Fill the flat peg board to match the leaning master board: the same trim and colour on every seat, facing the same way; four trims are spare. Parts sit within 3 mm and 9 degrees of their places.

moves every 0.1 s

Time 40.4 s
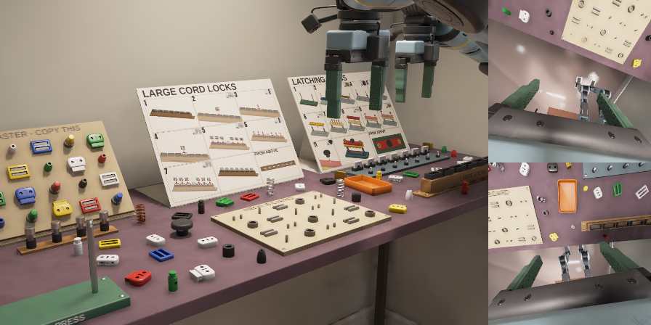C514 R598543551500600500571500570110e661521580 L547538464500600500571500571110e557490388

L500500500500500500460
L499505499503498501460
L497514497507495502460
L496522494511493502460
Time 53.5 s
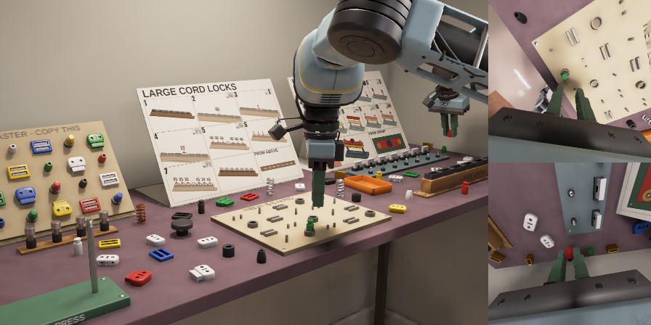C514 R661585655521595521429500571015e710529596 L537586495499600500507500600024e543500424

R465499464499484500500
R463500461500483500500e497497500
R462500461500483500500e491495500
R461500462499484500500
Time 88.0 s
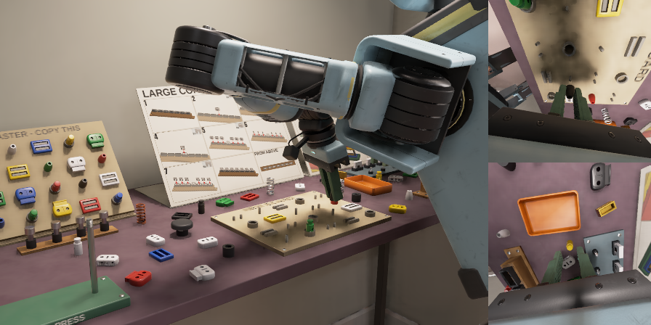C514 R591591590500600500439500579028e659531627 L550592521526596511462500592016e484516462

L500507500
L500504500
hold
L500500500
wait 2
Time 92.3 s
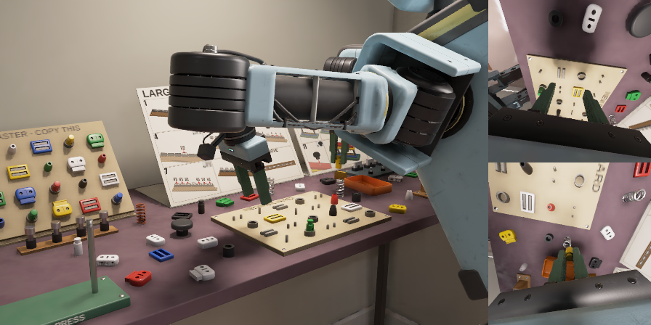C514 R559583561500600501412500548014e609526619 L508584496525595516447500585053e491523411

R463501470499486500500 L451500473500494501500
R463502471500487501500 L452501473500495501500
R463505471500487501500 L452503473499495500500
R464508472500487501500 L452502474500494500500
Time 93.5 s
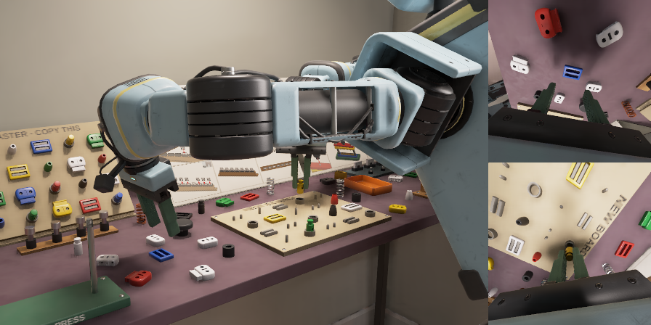C514 R534592541500600500401500516014e584531599 L466591472522596520433500574053e498528399

L500500500
hold
R500500500500499500500 L500502500
R499504500500498500500 L498514499
R499508499500497500500 L497526498500499500500
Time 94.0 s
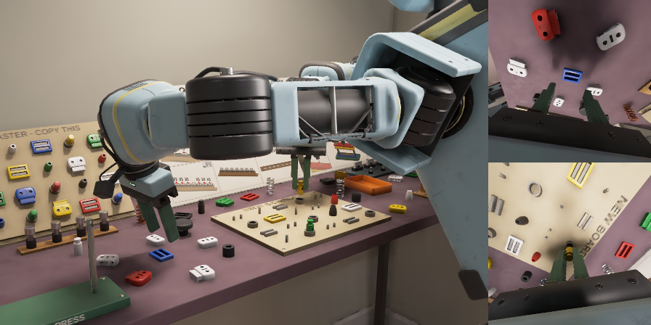C514 R533593541500600500401500514014e584532599 L465595472522596520433500574053e497528399

R499508499 L498525499
R500507500 L500517500500500500500
R501506500 L501510500
R500506499 L501506500
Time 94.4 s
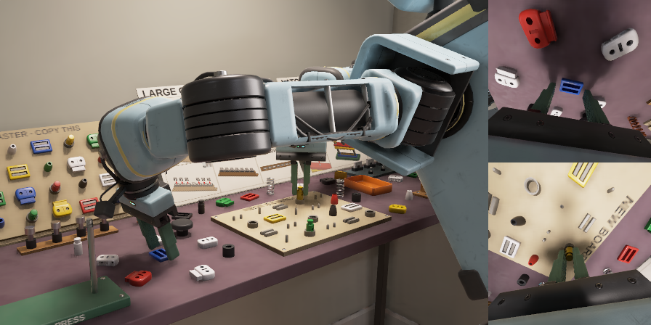C514 R533596541500600500401500513014e584534599 L465602472522596520433500574053e497529400

R499505499 L500504500
R500505500
R500503500
L500500500
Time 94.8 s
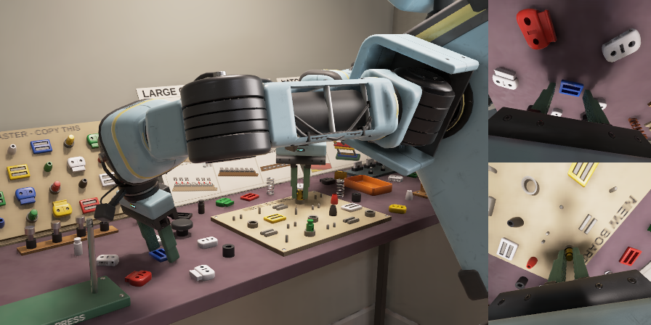C514 R533598541500600500401500513014e583535599 L465603472522596520433500574053e496529401

hold
hold
R500500500500500500514 L500500500500500500479
R500500500500500500510
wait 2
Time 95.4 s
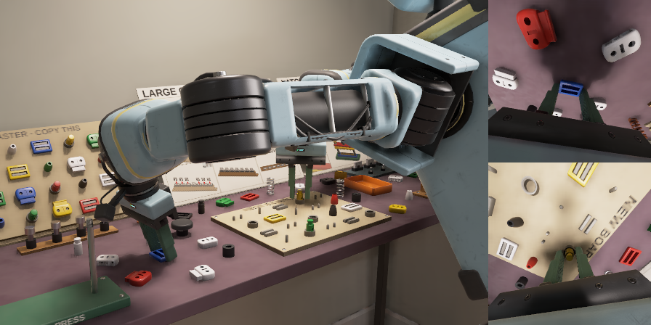C514 R533598540500600500401500513024e583535599 L465603472522596520433500574039e496529401

hold
L500500500500500500491
R500497500 L500494500
R500491500 L500485500
R501483501 L500474500
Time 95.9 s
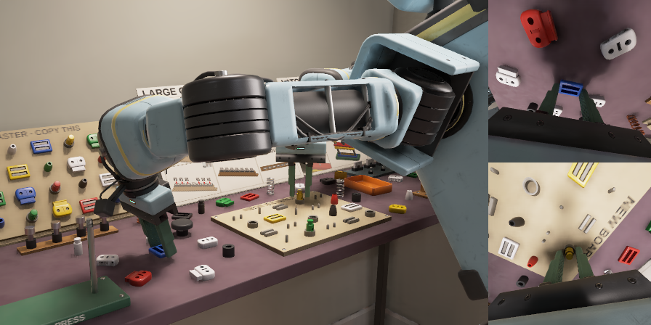C514 R533596541500600500401500513024e583534599 L465600472521596520433500574039e497529400

R502476502 L501464501
R505475505 L504465504
R508481510e509486509 L508474509e498498500
R507489511 L509484510
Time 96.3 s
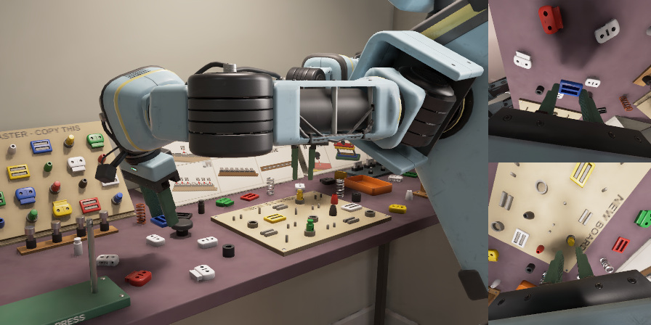C514 R535587542499600500401499513024e586528602 L466587473521596520433499574039e498527399

R504496506
R501499501
hold
hold
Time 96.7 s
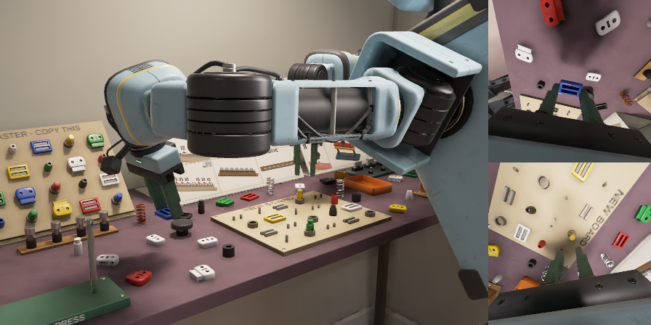C514 R536585544500600500401500513024e587528603 L468584475522596520433500574039e498527399

L507499494
L515498486
L523496476
L530494468
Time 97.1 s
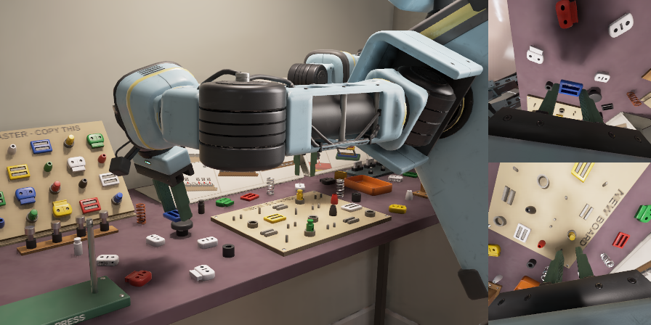C514 R536585544500600500401500513024e587528603 L474583469521596520433500574039e503530393

L535493464
L537493462e538523469
L537494461e542523471
L537495463e543522475
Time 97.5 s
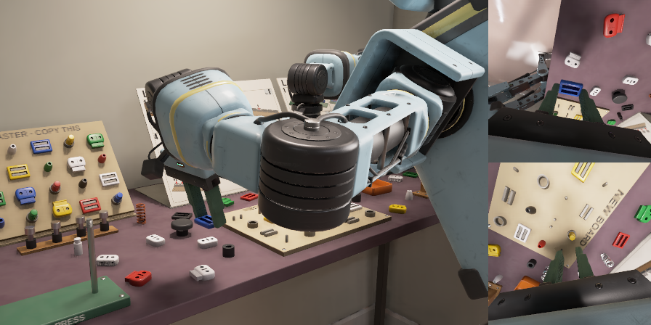C514 R536585544500600500401500513024e587527603 L490580453521596520433499574039e520541378

L530496470
L522497478
L511499489
L503500497
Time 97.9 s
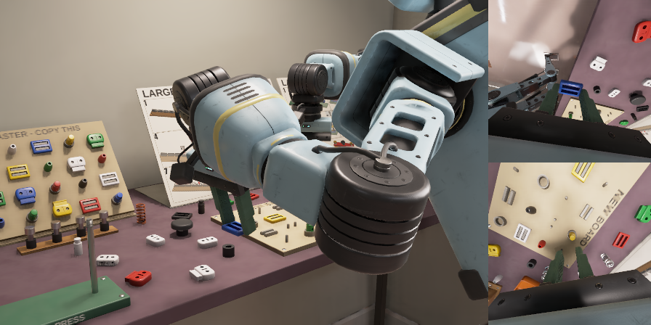C514 R536585544500600500401500513024e587528603 L500579443521596520433499574039e533547373

hold
hold
R506501505499507500506 L501500503500508500500
R511501511499514500500 L503500506500516500500
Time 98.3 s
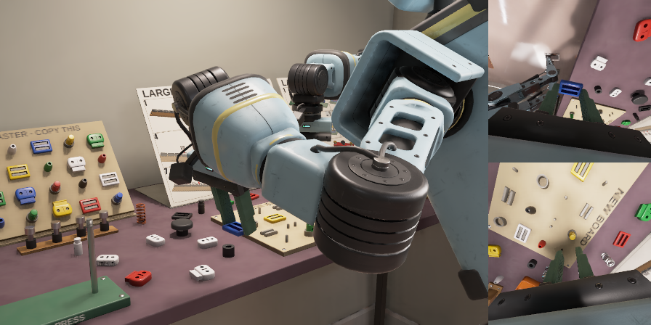C514 R537585545500600500401500514024e588528604 L500579443522596520434500575039e532547373

R514501516499517500500 L503500507500518500500
R516500518499518500500 L502501507500518500500
R519500520498519500500 L503500507500519500500
R521499522498519501500 L503500507500519500500
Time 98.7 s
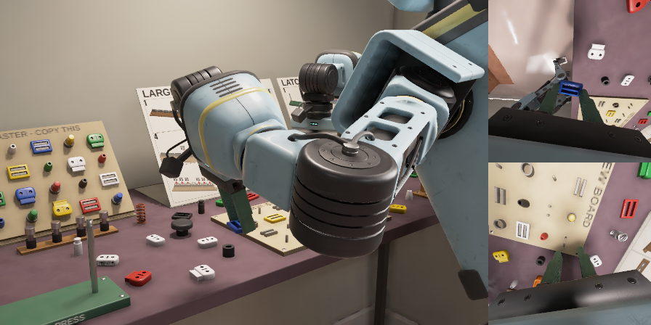C514 R544586553499600498410500543030e597529611 L501579447527596512461500592039e525544376

R522499523499518501500e530497519 L503500509500518500500
R522498523499518500500e530496517 L503500509500518500500
R521499522499519500500e532498517 L503500509500518500500
R521500522499519501500 L504501510500518500500
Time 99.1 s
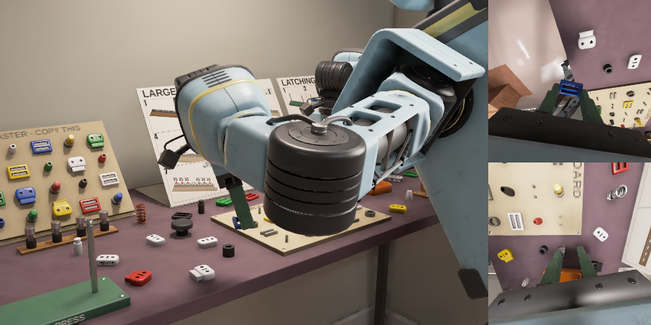C514 R553585562497600497423500564030e610528619 L502579450529596505485500599039e518540380

R521500523499518501500 L504500511500519500500
R522501523499518501500 L504500512500518500500
R523501523499518501500 L504500512500518500500
R523500523499518501500 L503500511500519500500
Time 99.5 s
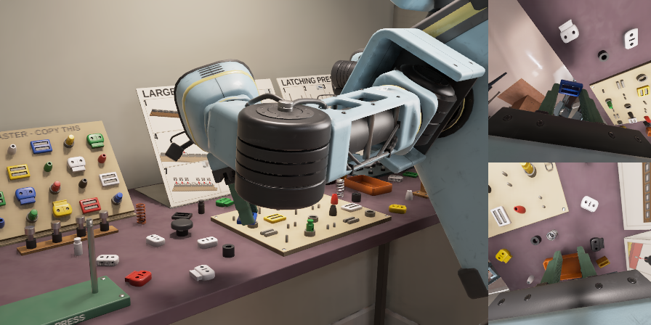C514 R563585574494600496448500585030e626529625 L504580456529596495516500599039e511535385

R523500522500519500500 L502501511500518500500
R522500521500519500500 L502501512500518500500
R521500520500518501500e536498504 L503501512500518500500
R522501521500518502500e536498501 L503501512500518500500
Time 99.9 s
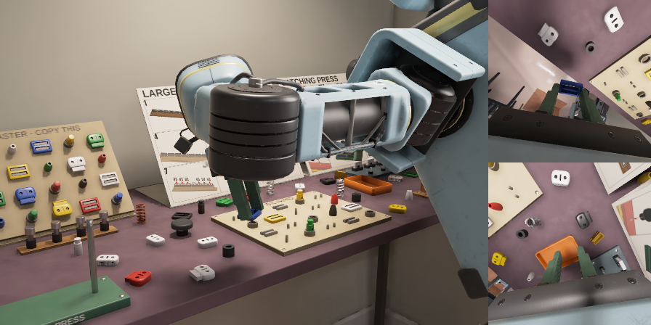C514 R572585582492600498471500596030e642529628 L505580460527596488540500592039e503530392

R522501523500518501500 L503501512500519500500
R522500525499519501500 L503500512500519500500
R522500525500519501500 L503500511500518500500
R522500523500518501500 L502501511500518500500e488494516
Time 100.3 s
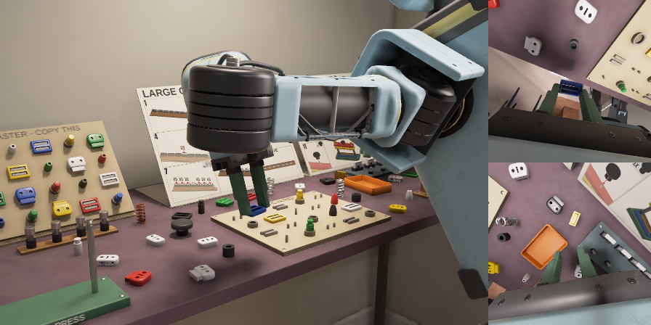C514 R583586594489599500503500600030e659530627 L507580466522596480567500574039e497525400

R522500522500518501500 L502501511501518500500
R522499522501518501500 L502501511500518500500
R522500522501518501500 L502501512500518500500
R523501522500519501500 L502501512500518500500
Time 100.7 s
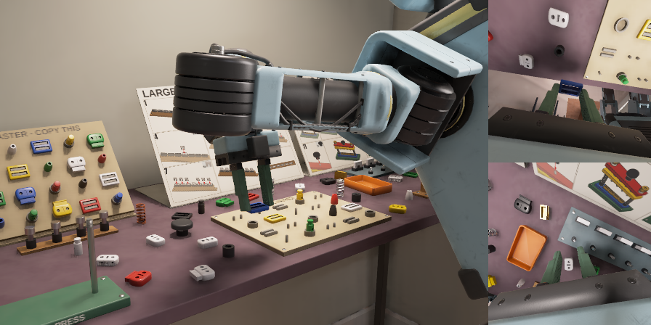C514 R591585602488599504527500596030e673531623 L507581470516596475583500555039e492522408

R523501523500519501500 L503501512500518500500
R522500524501518501500 L503501512500519500500
R522499524501518501500 L502501513500519500500
R523499524501519501500 L503501513500518500500e493496521
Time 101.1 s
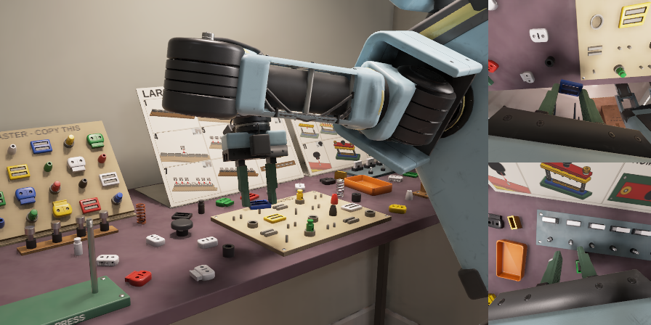C514 R602585614487599508556500583030e686532618 L508581477507596471597500526039e489518417

R523500525501519501500 L503501512500518500500e494498520
R522500525501518501500 L503501512500518500500e494498519
R523500524502518501500 L502501513500518500500
R524501523502519501500 L502502512500519500500
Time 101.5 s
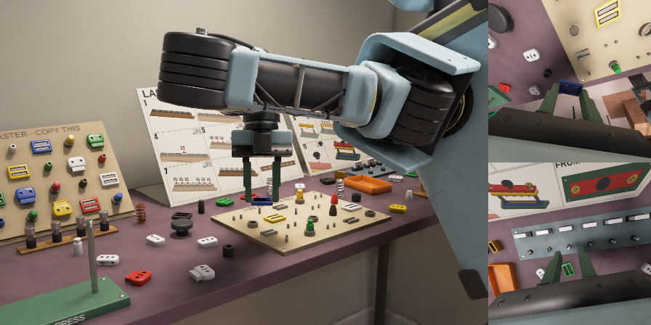C514 R611585624488599512575500566030e696532612 L510581481500596470600500502039e486517426

R523501523501519501500 L503501512500519500500
R522499524501518500500 L503500513501518500500
R522499524501518500500 L502500514501518500500
R523501523502519500500 L501500514500518500500
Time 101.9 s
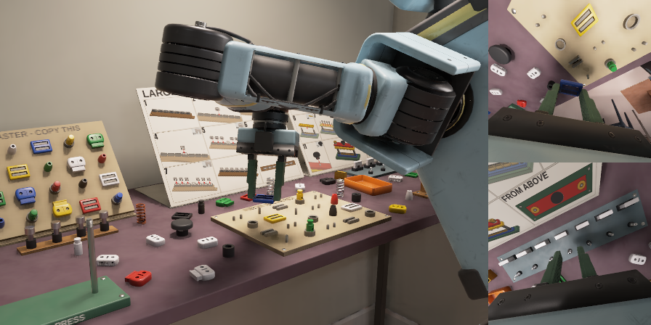C514 R622585636492598517592500539030e701532607 L511582488491596472595500470039e484515434

R524501523502519500500e510504491 L501500514500518500500e498500518
R525500524501518500500 L501501514500518500500
R523499524501518501500 L501501513500518500500
R523500523502519500500 L502501513500519500500
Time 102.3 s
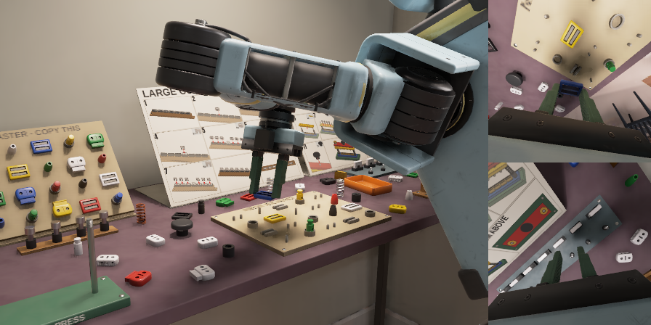C514 R631586645497598520599500515030e705533604 L511582493484596475585500447039e484514441

R522500522502519500500 L503501514500519500500
R523500522502518500500 L503501515500518500500e499500514
R524500523502518499500 L502501515501518500500e500503513
R524500524501519499500 L502501514501518500500
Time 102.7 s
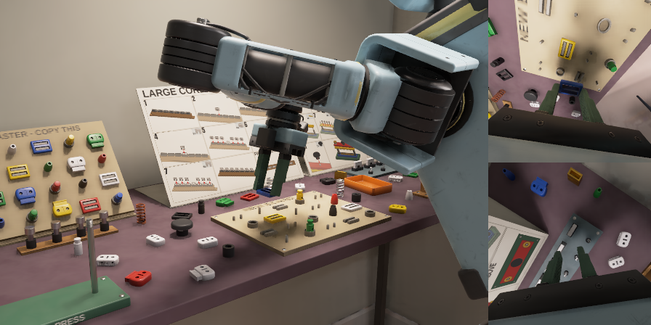C514 R643586657504597523599500483030e706532603 L512583500477596481564500423039e483514448

R523500524501519500500 L503500513500518500500
R523500523502518500500 L503500513500519500500
R524500522502518499500 L504500513500519500500
R523499520502519499500 L504501513500518500500e500502509
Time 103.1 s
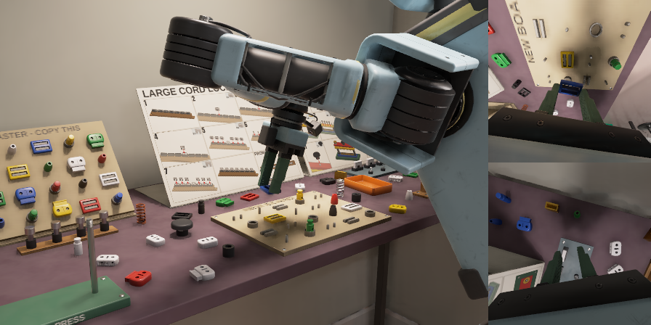C514 R652586666510597523591500459030e705532604 L513583506473596488543500410039e484512452

R523500520501519499500 L504501514500518500500
R524501521501518499500 L504500514500518500500
R523503520501518499500 L503500514501518500500
R520504518502518499500 L503501514501518500500
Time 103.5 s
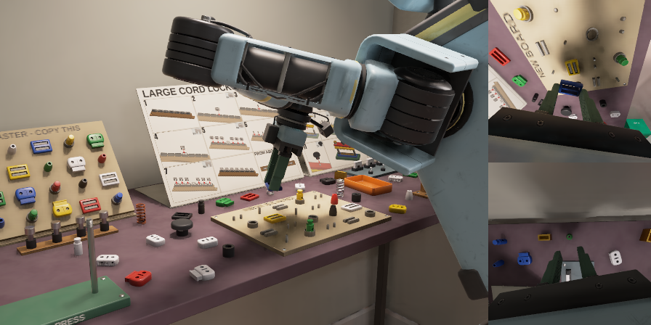C514 R664586676518596520573500432030e703532606 L515583512471596497513500401039e484512456

R514508514502514499500 L504501514500519500500e500501506
R510511510501510499500 L504501514500519500500e501502507
R506510506500506499500 L504502515500518500500e499503505
R502506502 L503502514500518500500
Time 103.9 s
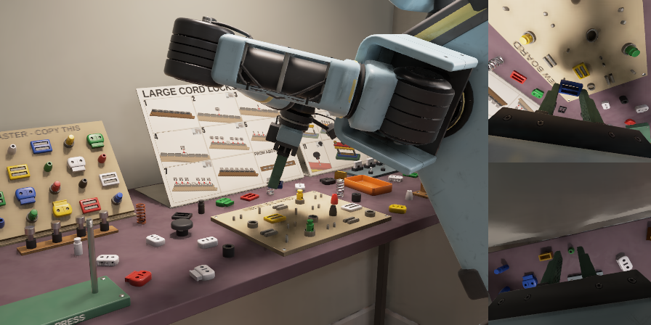C514 R668590681523596518561500421030e700532608 L516583518471596504487500401039e484513459

R500503500 L503502514501518500500
L503502514501518500500
L504502514500519500500
L504503513500519500500e500504503
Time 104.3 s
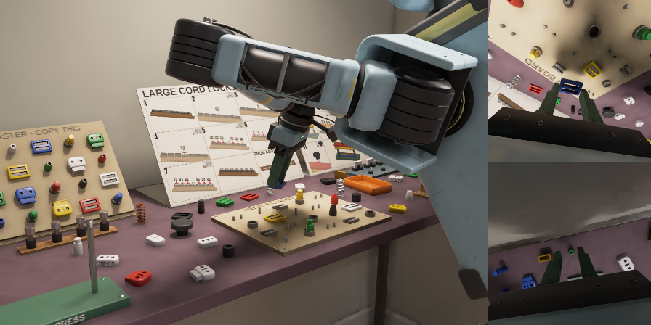C514 R668591681523596518561500421030e700532608 L518584524473595512460500408039e485513461

L504504512501518500500e499506501
L504505511501518500500e500505502
L503505510500518500500e499504500
L503507509500518500500e498506498
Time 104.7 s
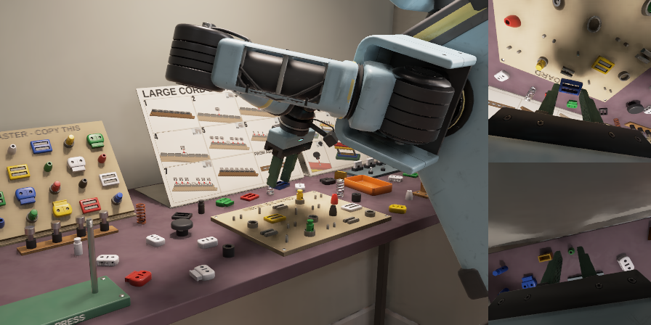C514 R668591681523596518561500421030e700532608 L520587530478595520433500426039e484515461

L503510507500515500500
L502512506500512500500
L501511504500507500500
L501510501
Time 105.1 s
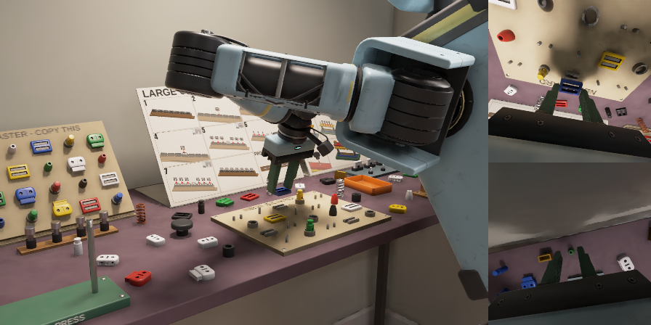C514 R668591681523596518561500421030e700533608 L520591533482595524421500439039e484518462

L501507499
L501505499
hold
hold
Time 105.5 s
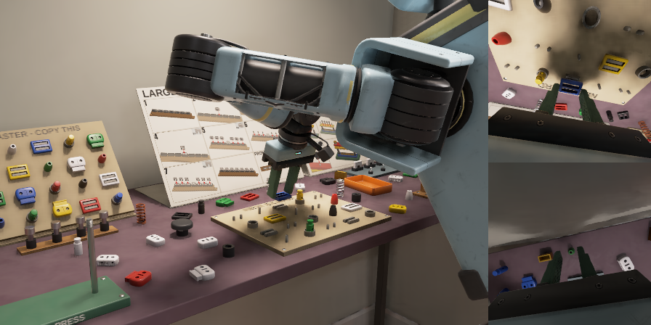C514 R668591681523596518561500421030e700532608 L521594533482595524421500439039e484519463

hold
R499513500 L499507500
R498525500 L499513499
R499524500e498500502 L500512499e499510501
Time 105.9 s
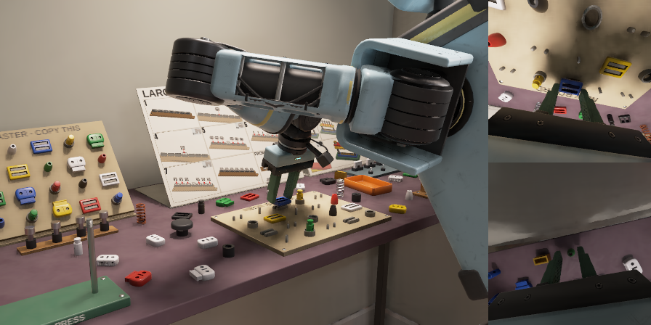C514 R668598681523596518561500421030e699533609 L520597533482595524421500439039e483520463

R500516500e498501501 L500508500
R501511500e498501500 L500506500
R501508500e499501500 L500505500
R500504500e500500500 L500504500
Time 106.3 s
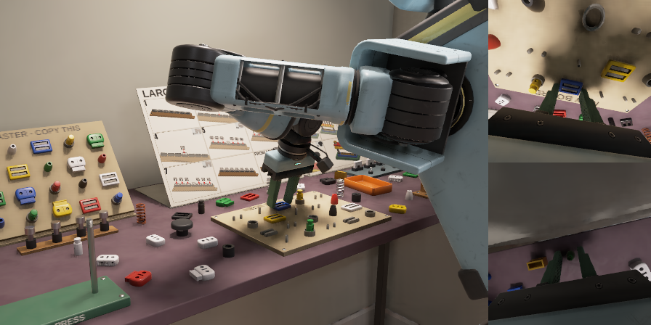C514 R668602681523596518561500421030e699533610 L520599533482595524421500439039e483523463

Re500500500 L500503500
L500503500
hold
hold
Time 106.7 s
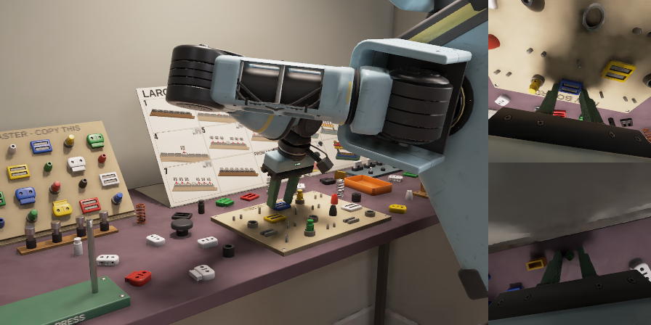C514 R668602681523596518561500421030e699533610 L520600533482595524421500439039e483523463

R500500500500500500479 L500503500500500500515
L500503500500500500510
hold
L500500500
hold
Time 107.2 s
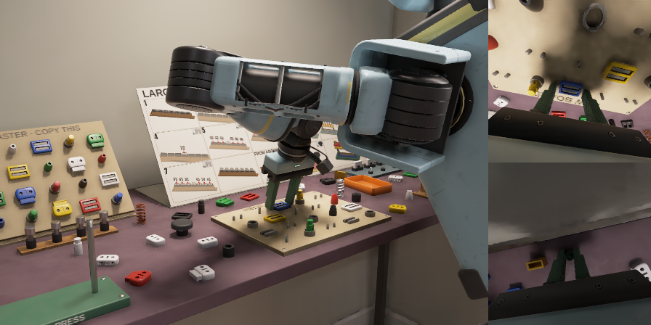C514 R668602681523596518561500421016e699533609 L520600533482595524421500439049e483524463

hold
R500495500 L500495500
R500485500 L500488501
R500474499 L501479500
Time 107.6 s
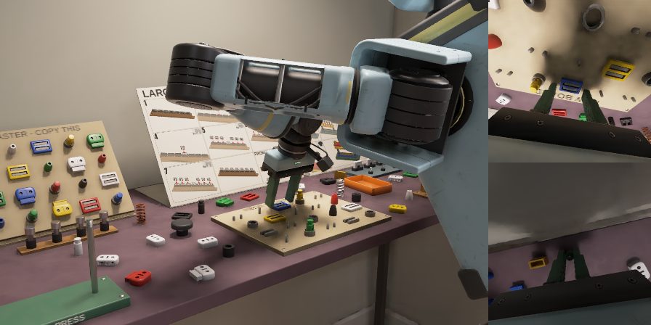C514 R668599681523596518561500421016e699533609 L520598533482595524421500439049e483522463

R499466498 L503472497e502484494
R495466495e503500498 L505472494e500485493
R490474491 L508478490e502487494
R491485491 L508487490e501492495
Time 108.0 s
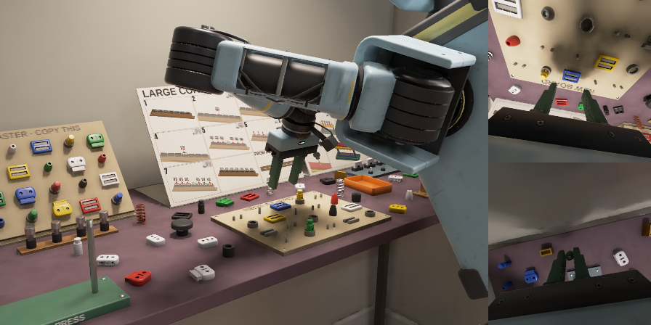C514 R666586679523596518561500421016e701532608 L523587530482595524421500439049e484515460

R496494496 L504494495
R499499499
hold
hold
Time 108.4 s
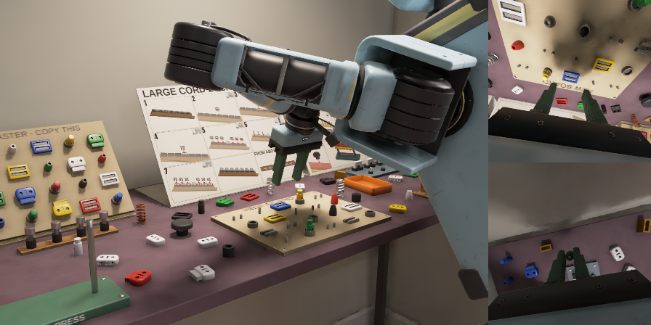C514 R665584678523596518561500421016e701532608 L524585529482595524421500439049e484514460

R493500494500497500500 L494500494499494499505
R484500487500493500500 L487500487498488498500
R476500479500490500500 L482500482498485498500
R470501472500488500500 L479500479498484498497e498503476
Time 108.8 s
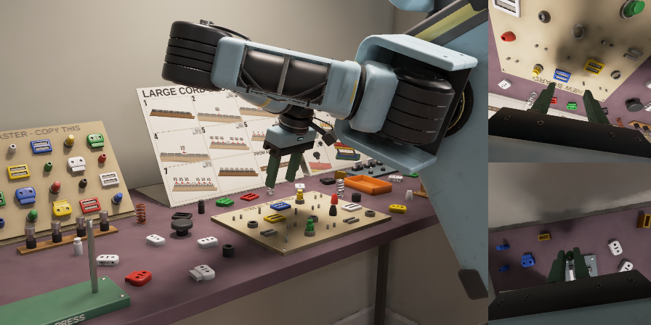C514 R659584672521596520568500427016e702532607 L519585524481596519431501428054e484514454

R465501468500487500500 L477501475497483498500e497505470
R462500466499487500500 L476502472497483497500e499507467
R459500465499487500500 L474501471498483497500
R458500465499487500500 L473500471499483497500
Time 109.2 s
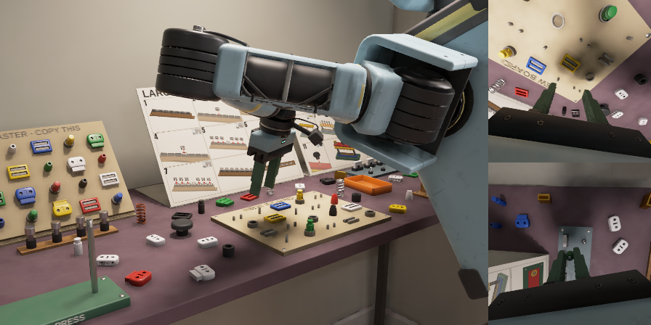C514 R642584657517596524581500442016e701532608 L508586512481598511452500412051e483517439

R459499466499487500500 L475499470499483497500
R460499467500487501500 L477499468498483497500e507508463
R459500467500487501500 L479498468498483497500e508511462
R459501467499487500500 L481499468499483497500
